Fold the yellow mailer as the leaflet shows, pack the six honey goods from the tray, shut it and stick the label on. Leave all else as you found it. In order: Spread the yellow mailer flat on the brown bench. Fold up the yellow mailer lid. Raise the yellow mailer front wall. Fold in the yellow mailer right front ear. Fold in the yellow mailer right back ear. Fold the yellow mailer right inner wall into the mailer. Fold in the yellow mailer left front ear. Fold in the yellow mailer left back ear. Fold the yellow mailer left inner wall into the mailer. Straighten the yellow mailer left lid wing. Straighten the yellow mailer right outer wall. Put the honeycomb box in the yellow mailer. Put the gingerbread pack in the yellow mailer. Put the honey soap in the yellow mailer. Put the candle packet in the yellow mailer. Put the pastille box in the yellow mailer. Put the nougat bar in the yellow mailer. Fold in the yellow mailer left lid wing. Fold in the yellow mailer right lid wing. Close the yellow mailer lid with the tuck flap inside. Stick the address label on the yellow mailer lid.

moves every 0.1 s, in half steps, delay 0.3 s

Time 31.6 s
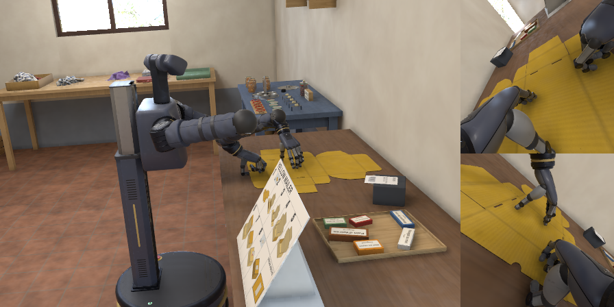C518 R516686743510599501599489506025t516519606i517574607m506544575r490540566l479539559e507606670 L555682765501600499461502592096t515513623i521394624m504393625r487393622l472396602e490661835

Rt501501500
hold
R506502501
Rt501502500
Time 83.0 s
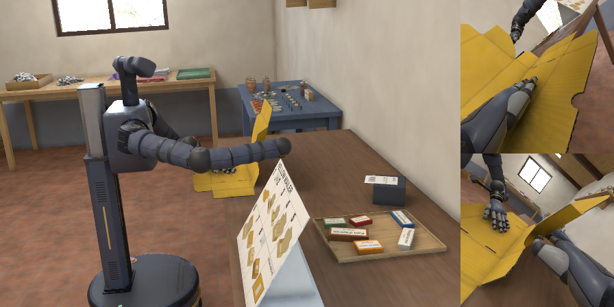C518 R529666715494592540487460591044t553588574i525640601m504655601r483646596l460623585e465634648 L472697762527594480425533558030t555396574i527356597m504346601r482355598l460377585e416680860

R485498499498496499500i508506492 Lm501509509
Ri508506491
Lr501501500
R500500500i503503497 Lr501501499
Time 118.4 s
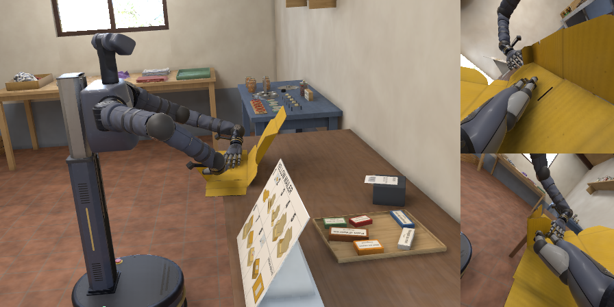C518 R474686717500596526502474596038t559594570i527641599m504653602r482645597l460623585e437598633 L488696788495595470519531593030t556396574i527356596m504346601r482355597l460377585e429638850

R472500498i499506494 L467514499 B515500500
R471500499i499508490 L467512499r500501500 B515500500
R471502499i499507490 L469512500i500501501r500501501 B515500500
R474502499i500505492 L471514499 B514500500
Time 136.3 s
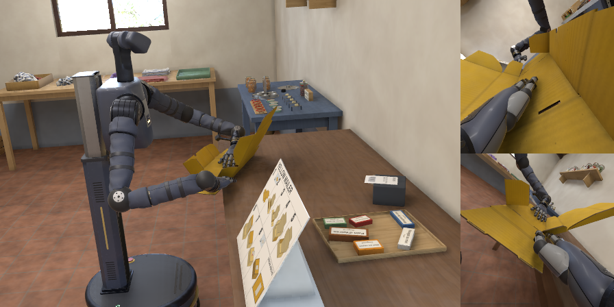C518 R476691698511594532530466589039t559594570i527643597m504653602r482645597l460623585e389665646 L489697787495594467519533592030t556396574i527356597m504346601r482355597l460377585e433639860

R494496508i497498504
R499500502500500500500i494498503
Ri493497503
Ri494499501 Lm499508508
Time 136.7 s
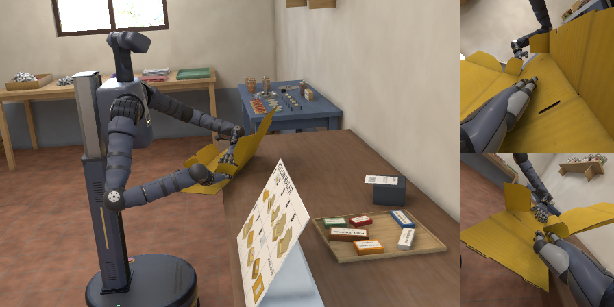C518 R472689702511595529534469589040t559594570i530644596m504653602r482645597l460623585e387665646 L488696787495594467519533592030t556396574i527357597m504346601r482355597l460377585e433639860

Ri499501499m500501500
R496498503i503502498m501501499 Lm499508509
R480490508495502502500i505501498m501502498
R468484516492504503500m502503496
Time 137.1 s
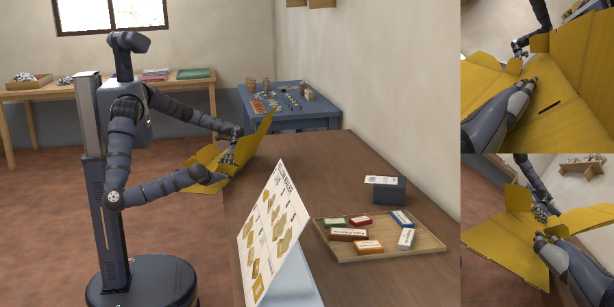C518 R472689702511595529535469589038t559594570i522642599m504653602r482645597l460623585e387665646 L488696787495594467519533592030t556396574i527357597m504347601r482355597l460377585e433639860

R470480521492504503500i504501498m502506493
R478480523491504505500i501501499m503505493
R489480528486506506500m503505493 Lm500508508
R497478534482506509500m502505492
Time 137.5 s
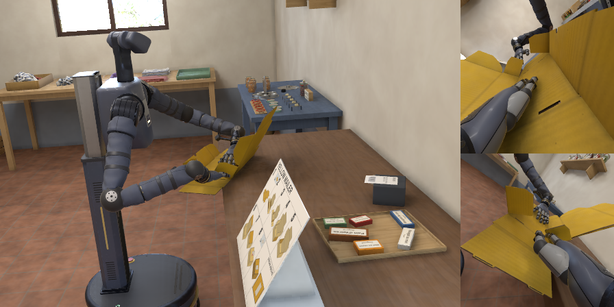C518 R467687704511596525537473589039t559594570i526643597m504653603r482645597l460623585e383664646 L488696787495594467520533592030t556396574i527357597m504346602r482355597l460377585e433639860

R502476537480508508500m500502496
R506478538480510508500m497499501
R510480538480510510500m495493509
R512486539481510511500m495490512
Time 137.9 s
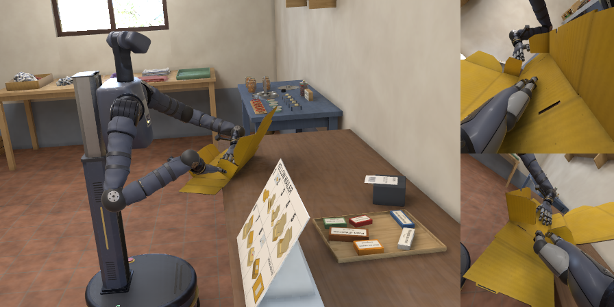C518 R465682710506599514542485589042t559594570i527644596m507658595r482645597l460623585e391665646 L488696787495594467519533592030t556396574i527357597m504346602r482355597l460377585e433639860

R509492540485510508500m496490512
R503498539490508506500m499491510
R496504540490508506500m503498503
R493506537491508505500m504504495
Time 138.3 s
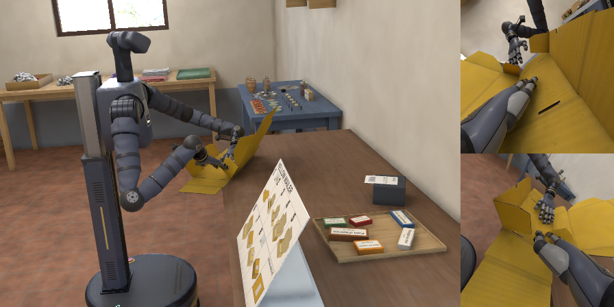C518 R467679718500600499550501587038t559594570i527644596m502651605r482645597l460623585e405669653 L488696787495594467519533592030t556396574i527357597m504346602r482355597l460377585e433639860

R498504523m503507492r500501499
Rm501506493
R500500500499500502500r500502499 Lm500509509
R501500498
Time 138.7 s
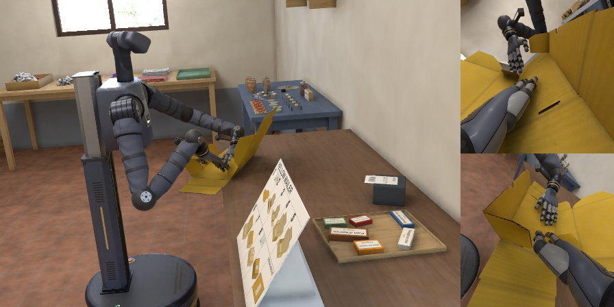C518 R466679726496600492555508583037t559594570i527644596m504648608r482644598l460623585e410671660 L488696787495594467519533592030t556396574i527357597m504346602r482355597l460377585e433639860

Rr499500500
hold
Rr499498501
R502502501r499498502
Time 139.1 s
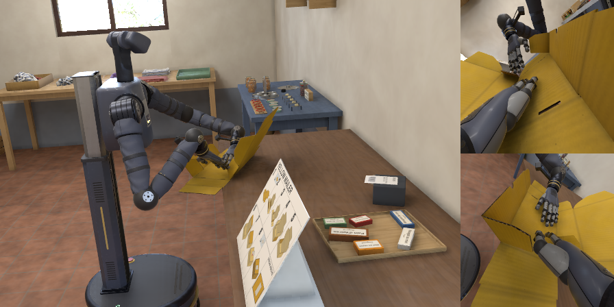C518 R466679726495600492555509583039t559594570i527644596m504653602r483646597l460623585e411671660 L488696787495594467519533592030t556396574i527357597m504347602r482355597l460377585e433639860

Rr499497502
R502502501r499499501
hold
Rr500501500
Rr501500501
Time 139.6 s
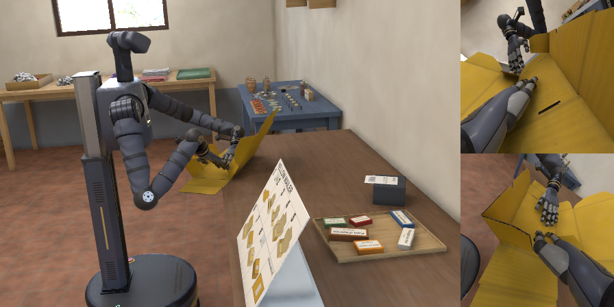C518 R466679726496600492555509583039t559594570i527644596m504653602r482643599l460623585e411671660 L488696787495594467519533592030t556396574i527357597m504347602r482355597l460377585e433639860

R505500485505498498500r502501500
R509498464512492494500r502502498e467494473
R508498455515490492500r501503496e451498478
R504500455515490492500r499505493e447498481
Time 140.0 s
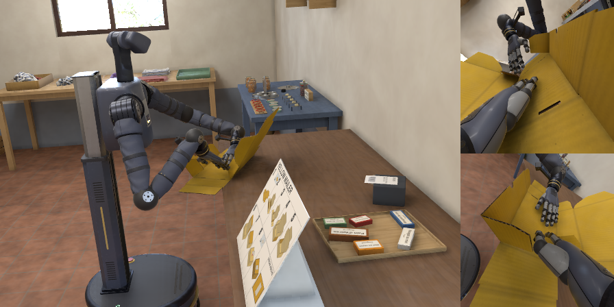C518 R466679725496600493554508584039t559594570i527644596m504653602r483644599l460623585e410671659 L489696787495594467519533592030t556396574i527357597m504347602r482355597l460377585e433639860

R499506462516490490500m500501499r498505493
R497512465518490491500m499501499r498504495
R496516467520488492500r499501498
R496518467520488490500r499500499 Li499501501
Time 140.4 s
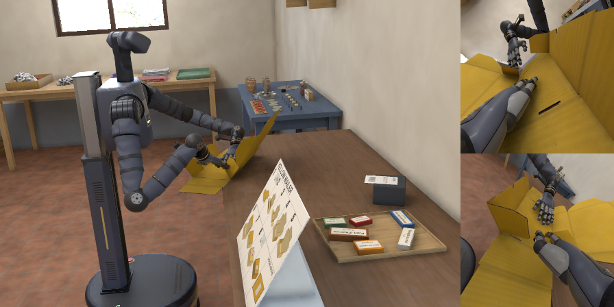C518 R467679717502600504548496587039t559594570i527644596m505653602r484646597l460623585e398670654 L488696787495594467519533592030t556396574i527357597m504347602r482355597l460377585e433639860

R499522466520490490500r500498503e450480476
R503524466520492492500m501500500r500498503e461480475
R509526464520492492500
R512524461517492493500
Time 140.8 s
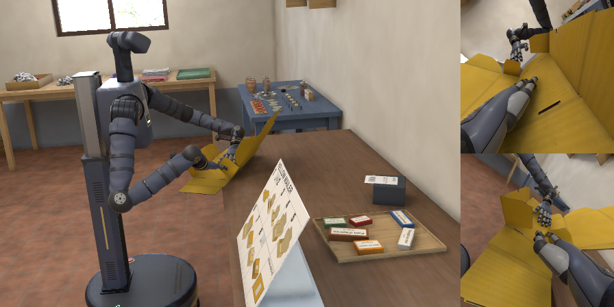C518 R466683709509597521539477589040t559594570i527644596m504654601r482647595l460623585e386667648 L488696787495594467519533592030t556396574i526357597m504347602r482355597l460377585e433639860

R496510458513492495500 Li500501502
R469492454508494497500
R453482450508496497500 Li500502502
R451478450508496497500 Li500504503
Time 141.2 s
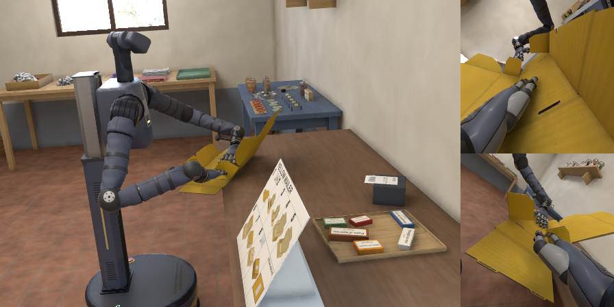C518 R468687702513593533533464588040t559594570i527644596m505654601r482645597l460623585e381664646 L488696787495594467519533592030t556396574i526357597m504347602r482355597l460377585e433639860

R454478449508494497500
R456480450507494499500 Li500501501
R468488465506496501500 Li500502502
R487496485
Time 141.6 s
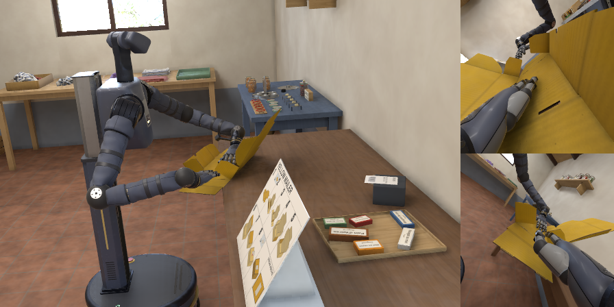C518 R458683692514591540528458586040t559594570i527644596m505654601r482645597l460623585e370659643 L488696787495594467519533592029t556396574i526357597m504347602r482355597l460377585e433639860

Li500502502
R502500501 Li500501501
hold
Li500501502
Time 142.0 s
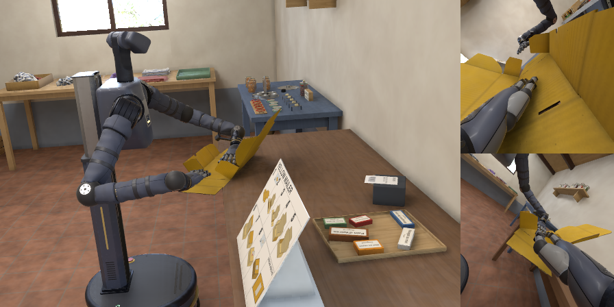C518 R453680686514589544526454585040t559594570i527644596m505654601r482645597l460623585e366657643 L488696787495594467519533592029t556396574i526357597m504347602r482355597l460377585e433639860

Rt502500499i499499501
Rt512490509i498493508m500496504r500499501
Rt517463530i497483517m499483514r501492507l501498503
Rt498432549i496475521m499468520r503483515l504495507
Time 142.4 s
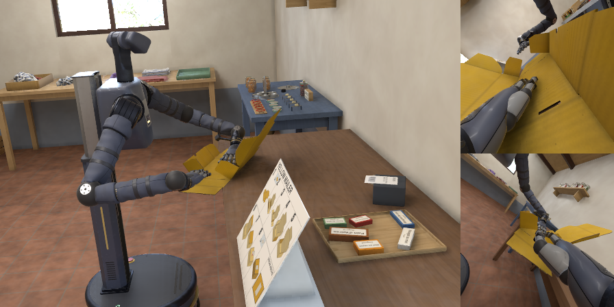C518 R453680686513589543526455585040t559594570i527643597m505654601r482645597l460623585e366657643 L488696787495594467519533592030t556396574i527357597m504347602r482355597l460377585e433639860

Rt455411545i496475518m499467517r504472519l508488512 Li501502502
Rt441435527i497480511m500470510r504471516l509487512
Rt450457505i498486506m500482504
Rt480481497r501490504
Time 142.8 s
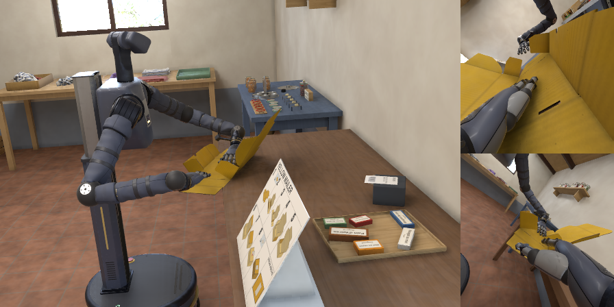C518 R453680686513589543526455585076t564531618i523619618m504624621r485628612l464618592e366657643 L488696787495594467519533592030t556396574i527357597m504347602r482355597l460377585e433639860

Rt493490497l502495504
R489500504501500498500
R455496516506500496500r500499500e452500530
R427492527512500497500e423494549
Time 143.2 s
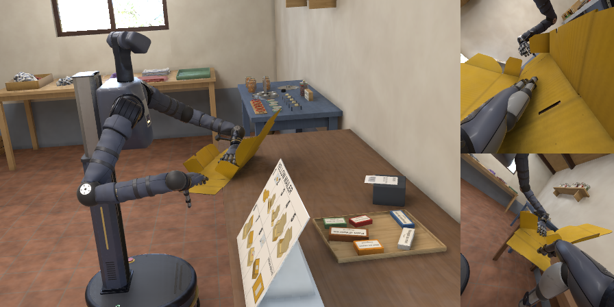C518 R453680686513589543526455585096t516489623i521602626m504606625r487608622l470607600e366657643 L489696787495594467519533592030t556396574i527357597m504347602r482355597l460377585e433639860

R422492533515500496500 Li500501502
R431494537515498496500
R443496539515498496500 Li500501501
R455496538515500496500
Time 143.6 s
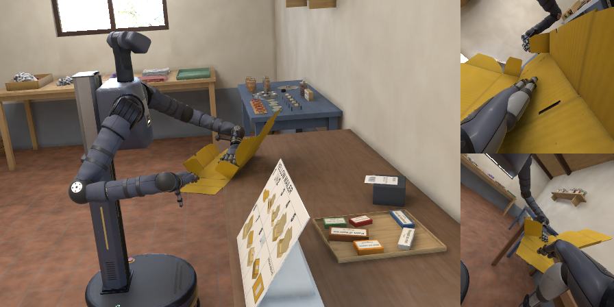C518 R440679691516585550525448582096t515487623i521601626m504606625r487607622l472605602e352655651 L488696787495594467519533592030t556396574i527357597m504347602r482355597l460377585e433639860

R467496540515500496500 Li499505505
R479498539514498498500 Li500501500
R492498539515500496500 Li500500499
R505500540515502496500 Li500500498m500507508
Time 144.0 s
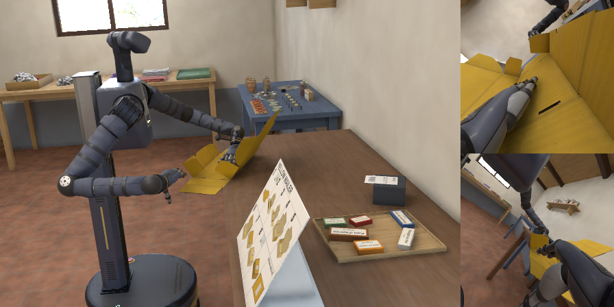C518 R430677700519579559523438575096t515487623i521601626m504606625r487607622l472605602e342653661 L488696787495594467519534592029t556396574i527357598m504347602r482355597l460377585e433639860

R513500546513502495500e506524534 Li500500498
R522500551513502495500e514530536 Li500500498
R533500556515504496500e521526521 Li500500498
R538500550512504497500e524518496 Li500500498m500509509
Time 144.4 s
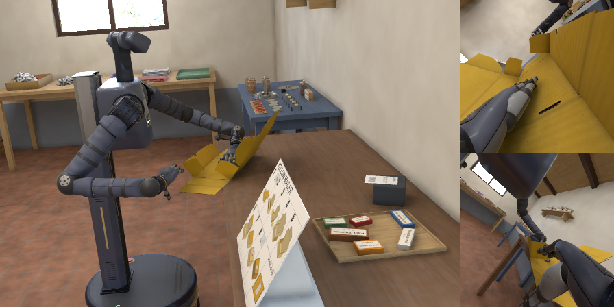C518 R430677709521571567521430568096t515487623i521601626m504606625r487607622l472605602e341655668 L488696787494594467519534592029t556396574i527357598m504347602r482355597l460377585e433639860

R532500525508502497500e525514485 L500508500i500500497
R527500500 L502506501i500499496
R526500488500496500500 L504504502i500501498m500508508
R525502485500492500500 L508504502i500499499
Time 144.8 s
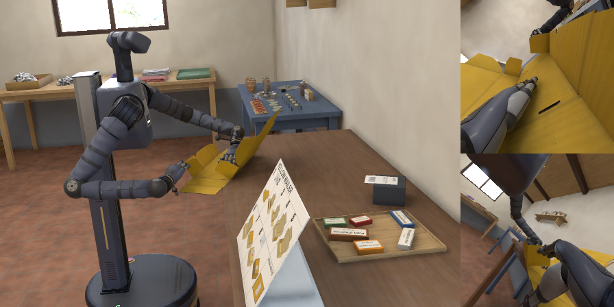C518 R437677718524564572520424561096t515487623i521601626m504606625r487607622l472605602e346660669 L489696787495594467519534592030t556396574i527357597m504347603r482355597l460377585e433639860

R525502485500492500500 L508504502m500506506
R527500486500492500500 L508504502i500499501
R524500487500492500500 L508506502i500501503
R524500487500492500500 L508506502i500501502
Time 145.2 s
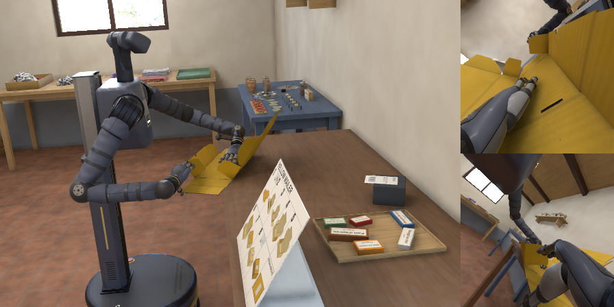C518 R442677716521564574518423562096t515488623i521601626m504606625r487607622l472605602e353663664 L490696788495594468519533592030t556396574i527356595m504347603r482355597l460377585e434639860

R526500488500492500500 L508504502i500501501
R526500488500490500500 L509504500m501507507
R528500489500490500500t499501500 L509506500
R528500489500492500500 L509506500
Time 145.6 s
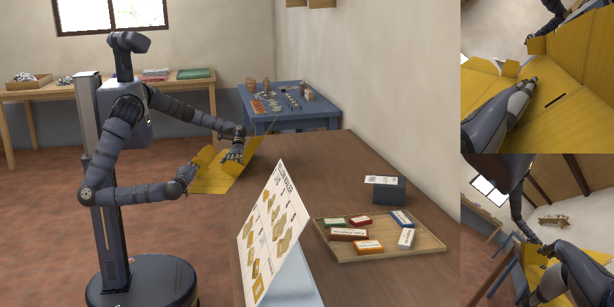C518 R447677713517564575514423563096t516488623i521601626m504606625r487607622l472605602e361666660 L492696788495595468519533593030t556396574i527357597m503347602r482355597l460377585e435639859

R526500488498492499500 L508506502
R523500489498492499500 L508504502m502506506
Rt499499500
R504500497
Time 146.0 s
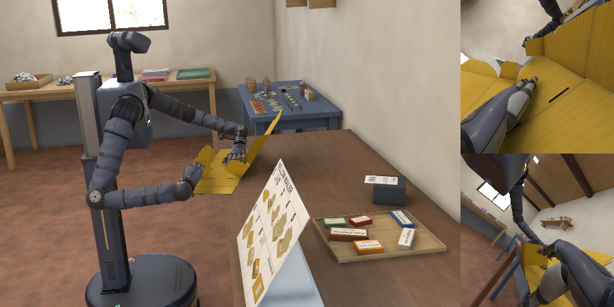C518 R452677711512565575510424564096t516489623i521601626m504606625r487607622l472605602e370667655 L493696788495594468519533593030t556396574i527356597m504347602r482355597l460377585e436639857

hold
Rt499500500
R502500501
hold
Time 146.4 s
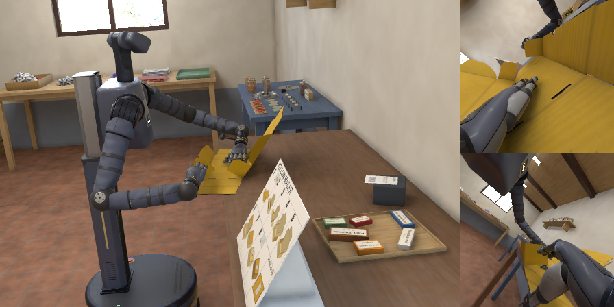C518 R454677710510565576508424564096t515488623i521601626m504606625r487607622l472605602e373667654 L494696788495595468519533593030t556396574i527356597m504347602r482355597l460377585e437639857

R509498500500498500500e513506504 L502506501
R521496499500494500500 L506506501m501506507
R530498499500492500500 L508504502
R530500499500490500500 L508504502
R528500498500490500500 L507504499
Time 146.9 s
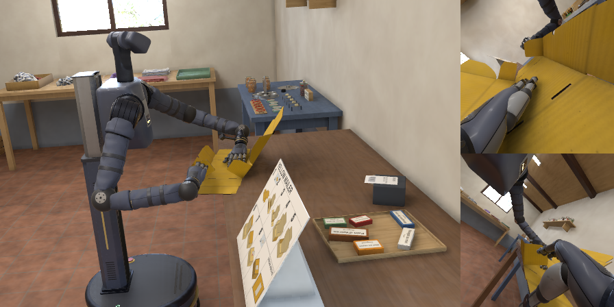C518 R456676710509565576507424564096t515487623i521601626m504606625r487607622l472605602e376668654 L495696788495595468519533593030t556396574i527356597m504347602r482355597l460377585e437639857

R528500493500492500500 L507506499m501506506
R529500492500492500500 L508506502
R527500491500492500500t499501500 L508504502
R519500494500494500500 L506504501
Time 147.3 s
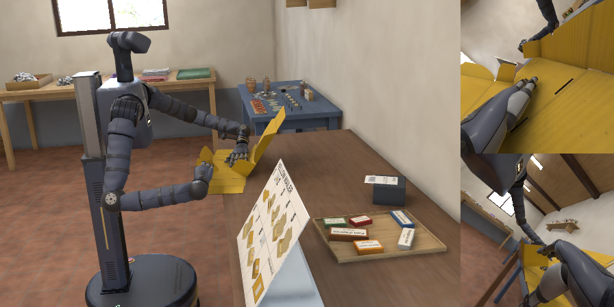C518 R462676709503565576503424565096t515487623i521601626m504606625r487607622l472605602e385669652 L497696788495595468519533593030t556396574i527356597m504347602r482355597l460377585e438639855

hold
hold
Rt499499500
hold
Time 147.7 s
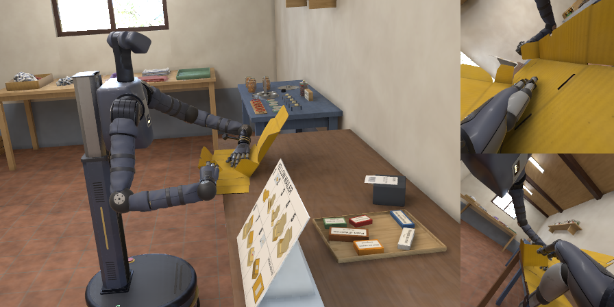C518 R465676708500565576500424565096t515489623i521601626m504606625r487607622l472605602e391669651 L498696788495595468519533593030t556396574i527356597m505347602r482355597l460377585e439639855

hold
Lm500505506
R494500495 L499486502
R482500487 L498452504e500472522
R477500478 L496428505504492500500m500504504
R484502470504502500500 L489426504506478501500m500497497
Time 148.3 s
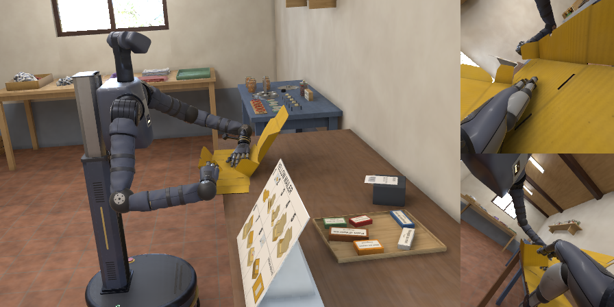C518 R465676707501565576500424565096t515488623i521601626m504606625r487607622l472605602e391669651 L498696788495595468519532593030t556396574i527356597m505347602r482355597l460377585e439639855

R491504464506504501500 L481434506508470502500m500495495
R494508462504504500500e489498499 L475440510508468502500m500496495
R495512460505502498500 L471444510507470503500
R494514457507502499500 L466450510505470503500
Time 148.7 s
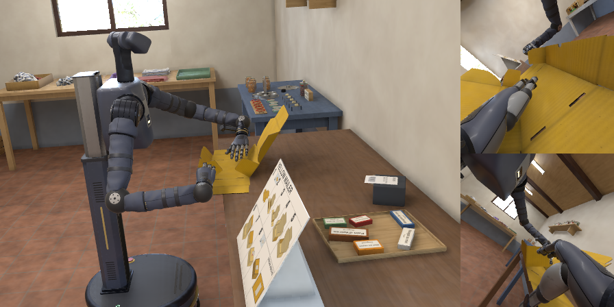C518 R462676702502563578501422563096t515488623i521601626m504606625r487607622l472605602e386667649 L496682789497596472509529595028t556396574i527356597m505349606r482355597l460377585e434631865

R496516454506504501500 L464456509508468502500m500501500
R498518454504504500500 L464462509508468502500m500501500
R499520457504504500500 L470470508507470503500m500496495
R500522460504504500500 L475480506506470505500
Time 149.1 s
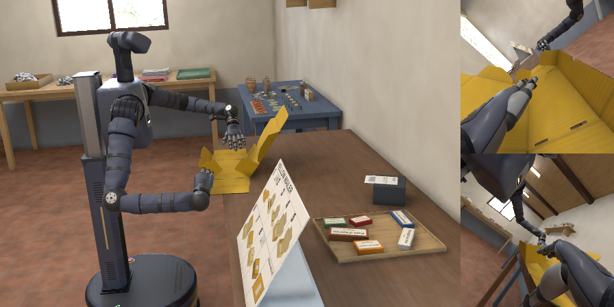C518 R461679693504559580502419559096t515488623i521601626m504606625r487607622l472605602e385667649 L490671792502597477486523596028t556396574i527356597m505350606r482355597l460377585e425623875

R500524460504504500500 L481486502505468507500e481472515
R500526462504502500500 L485490499505468507500
R501526470506504501500 L486490497506470510500
R501524474507504499500 L485492495506470512500
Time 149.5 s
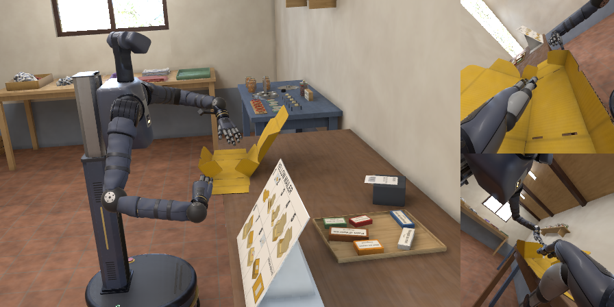C518 R460683684507556583504417556096t515488623i521601626m504606625r487607622l472605602e385666647 L484665794504599484463517592028t556396574i527356597m505350607r482355597l460377585e418616880

R503526479505504498500e512496494 L486492493506470512500m500501500
R504526487504504500500e513494491 L485492490506470510500m500497496
R506528492504504500500e514500498 L486492489506470510500
R508534497504502500500 L486492487506470512500
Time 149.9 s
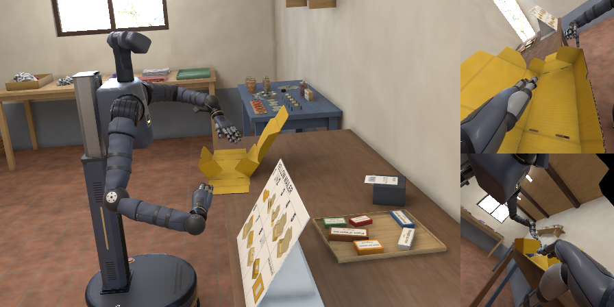C518 R461688677509552585505414551096t515488623i521601626m504606625r487607622l472605602e388666647 L480663793500599489442509581028t556396574i527356597m505350606r482355597l460377585e418614881

R510542503504502500500 L487492485506470512500
R512546503507504499500 L488492483506470510500
R511546505507504499500 L487494480506470510500
R510540507505504498500e528502507 L487494480506470510500
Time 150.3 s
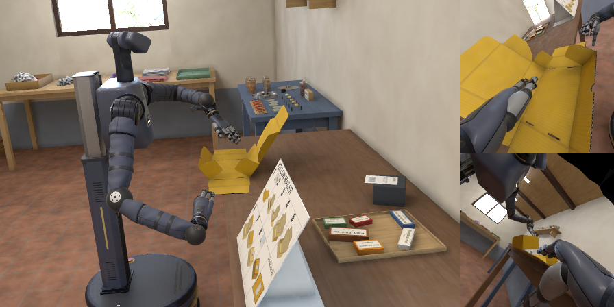C518 R462695676511548587506412548096t515488623i521601626m504606625r487607622l472605602e392667648 L477661791494600493425501566028t556396574i527356597m505350607r482355597l460377585e421614879

R509532509503504499500e522498500 L488494479506470510500
R506522510503504499500 L489496477506470510500
R504514515 L490496475508470511500
R505508522 L491496473507470512500
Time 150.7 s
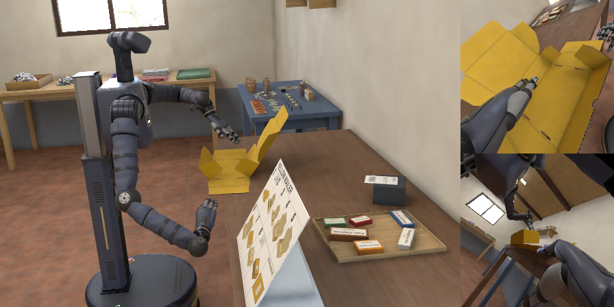C518 R465704677514544589507410543096t515488623i521601626m504606625r487607622l472605602e399668650 L474660787489599495412492547028t556396574i527356597m505350606r482355597l460377585e428616875

R505504531 L492496471506470512500
R506504538 L492498471506470510500
R505504545 L491498469506470510500
R508502548 L492498467506470510500e550500447
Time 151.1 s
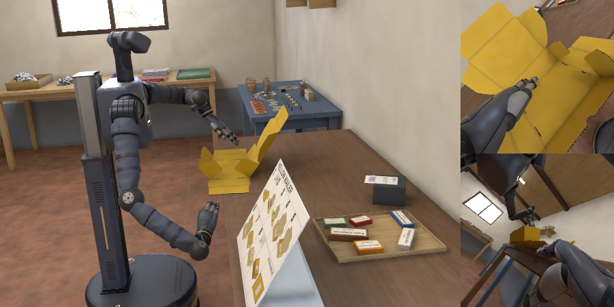C518 R466707681516543589507410542096t515488623i521601626m504606625r487607622l472605602e399669652 L472659781481598496405483525028t556396574i527356597m505350606r482355597l460377585e439618867

R506500538502500501500 L494498475505478507500
R502500519 L499498488503490504500
L499500497
hold
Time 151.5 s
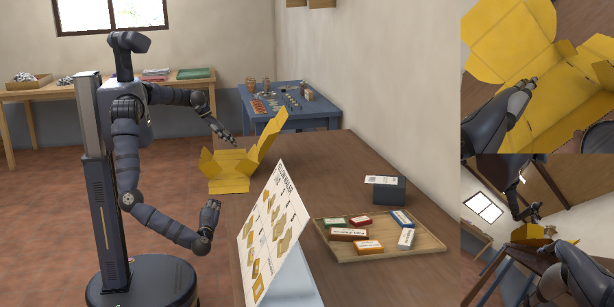C518 R467708691515543589507410542096t515488623i521601626m504606625r487607622l472605602e398671656 L470658775475597496403475503028t556396574i527356597m505350606r482355597l460377585e448619857

hold
hold
Lm500496495l499499498
Lt514508503i499502502m500497496
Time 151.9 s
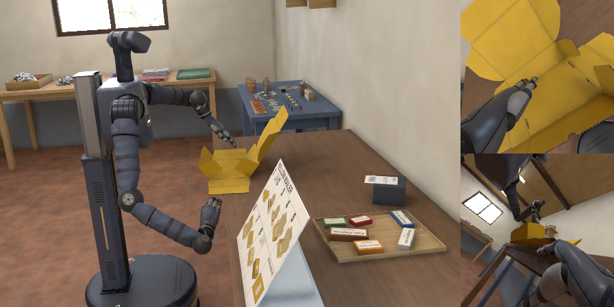C518 R467708692515542589507409542096t515488623i521601626m504606625r487607622l472605602e398671656 L470658774475597496403475501028t556396574i527356597m505350606r482355597l460377585e449619856

Lt529536517i497506506m500502501r501502502l500498498
Lt522570533i495511508m499512503r503503502l503497497
Lt489597538i496511508m499520505r504510506l506498498
Lt444602520m500519501r504509504l508499500
Lt439571504i499503502m500504496l506500500
Lt457540491m500500496r501504501
